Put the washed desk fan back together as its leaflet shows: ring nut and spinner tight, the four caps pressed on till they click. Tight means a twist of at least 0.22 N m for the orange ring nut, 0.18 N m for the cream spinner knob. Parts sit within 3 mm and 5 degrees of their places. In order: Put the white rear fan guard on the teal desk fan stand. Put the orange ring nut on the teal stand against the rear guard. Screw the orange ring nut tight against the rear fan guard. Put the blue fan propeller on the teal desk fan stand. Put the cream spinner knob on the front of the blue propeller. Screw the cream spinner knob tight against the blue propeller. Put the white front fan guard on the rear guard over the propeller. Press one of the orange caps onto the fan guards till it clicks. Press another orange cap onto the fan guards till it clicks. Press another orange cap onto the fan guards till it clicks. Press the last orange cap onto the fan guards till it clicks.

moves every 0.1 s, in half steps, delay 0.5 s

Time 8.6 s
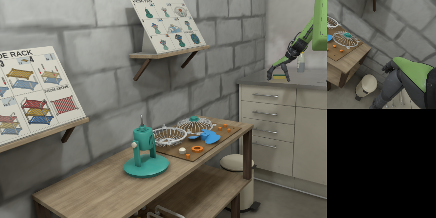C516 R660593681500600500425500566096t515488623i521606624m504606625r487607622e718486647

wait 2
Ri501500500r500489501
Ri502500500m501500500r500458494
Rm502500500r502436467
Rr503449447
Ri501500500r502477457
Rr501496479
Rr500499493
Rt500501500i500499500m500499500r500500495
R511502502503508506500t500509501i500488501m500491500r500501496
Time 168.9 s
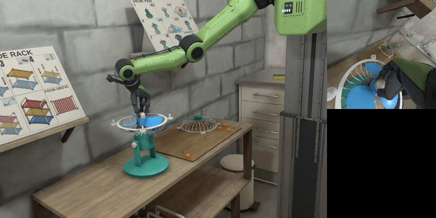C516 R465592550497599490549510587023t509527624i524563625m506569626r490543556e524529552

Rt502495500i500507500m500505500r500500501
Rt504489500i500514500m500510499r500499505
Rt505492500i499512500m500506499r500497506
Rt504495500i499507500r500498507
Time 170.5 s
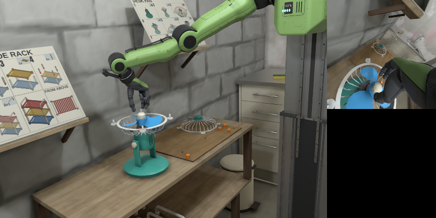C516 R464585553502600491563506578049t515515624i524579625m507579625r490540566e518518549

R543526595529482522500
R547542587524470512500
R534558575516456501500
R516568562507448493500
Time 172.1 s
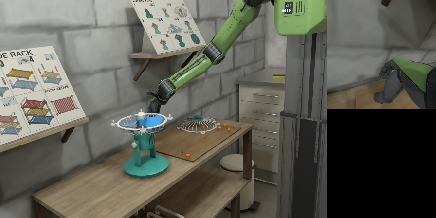C516 R472617612467594504485491598049t515515624i524579625m507579625r490540566e555541606

B499500489
B497500474
B495500457
R504500504 B494500443
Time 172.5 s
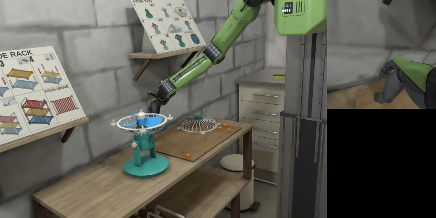C516 R472618612468595503483491598049t515515624i524579625m507579625r490540566e555541607

B493500433
R503498503 B492500428
R500498500 B492500425
B492500427
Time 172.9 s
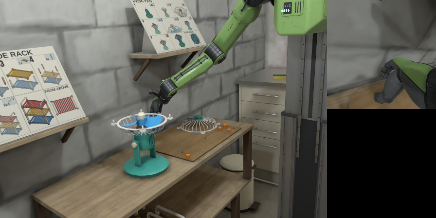C516 R476618620468595505487491599049t515515624i524579625m507579625r490540566e557541609

B492500433
B493500444
B495500457
B496500474
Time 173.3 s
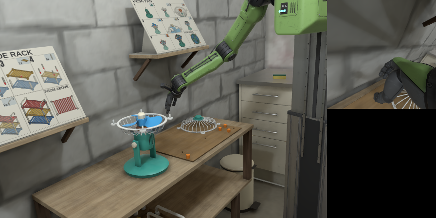C516 R497618651469595511506491599049t515515624i524579625m507579625r490540566e573541624

R496498496
hold
R497498497
hold
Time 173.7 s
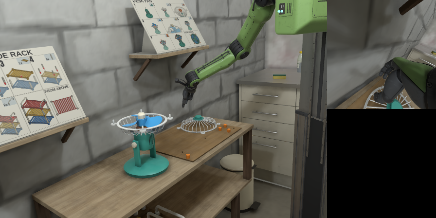C516 R519618673471595516522491597049t515515624i524579625m507579625r490540566e592541636

hold
hold
R511506491500496494500t500498500i500502500m500502500
R522516479498490490500t500491500i500509500m500508500
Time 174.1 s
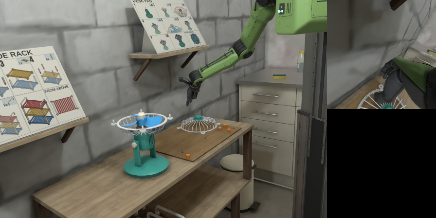C516 R526618679472595517527491596049t515515624i524579625m507579625r490540566e597541638

R533522470497488489500m500508500
R538524467497486489500
R541524467495486490500
R538524467495488493500
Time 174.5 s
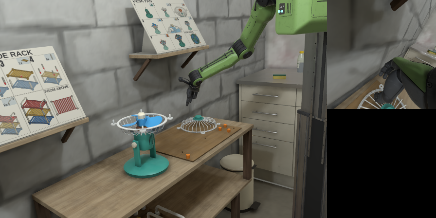C516 R525618679472595517527491596049t515515624i524579625m507579625r490540566e597541638

R533518473496492496500
R523512481496494499500
R512508490
R504504496
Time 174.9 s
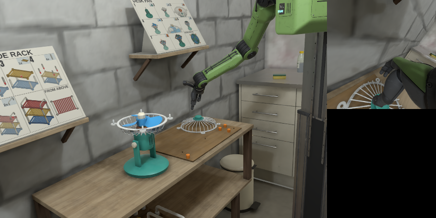C516 R533622672479597512517491598065t514506624i524587625m507587625r490540566e602541638

hold
hold
hold
hold
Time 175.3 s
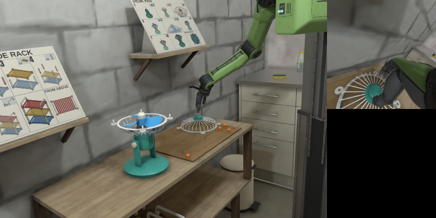C516 R539625667481598508511494599066t515506624i524587625m507587625r490540566e609542639

R499500499
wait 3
R499516501499500499500
R496532502494500497500
R496538502494500497500
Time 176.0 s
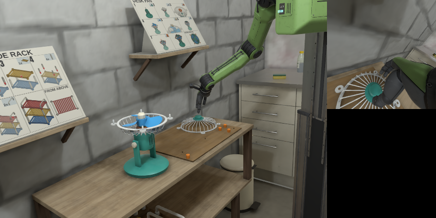C516 R539626667481598508511494599066t515506624i524587625m507587625r490540566e609542639

R499538501494500497500
R500534500496500499500
R500526500496502499500
R500514500
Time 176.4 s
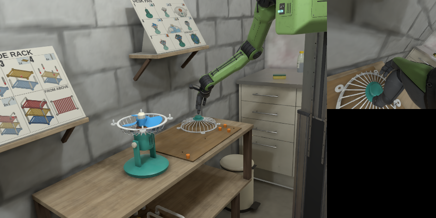C516 R539628667482598507511495599066t515506624i524587625m507587625r490540566e608542638

R500504500
hold
hold
Rt500511500i500490500m500492500
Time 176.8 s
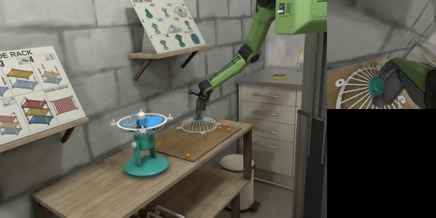C516 R538636667483599503511499599066t515506624i524587625m507587625r490540566e605546633

Rt500514500i500487500m500488500
Rt500514500i500487500m500488500
Rt500511500i500488500m500492500
Rt500498500i500499500m500499500
Rt501508499i499499500m499495499r500500499
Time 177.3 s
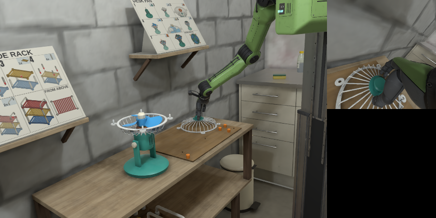C516 R538637667483599502512500599066t515506624i524587625m507587625r490540566e603547632

Rt502519496i499495499m499489497r500500497
Rt503527493i499489497m499486495
Rr500500497
Rt503528492i499489497m500481495r500500497
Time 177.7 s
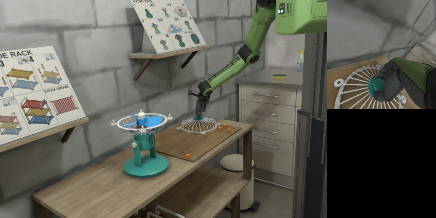C516 R538637667483599502512500599041t515518624i524571625m507578626r490540566e603547632

R499502499499500501500
Ri498483496m500489498r500500497
R500496497r500501497
R500490497501500501500
R500478497503498500500
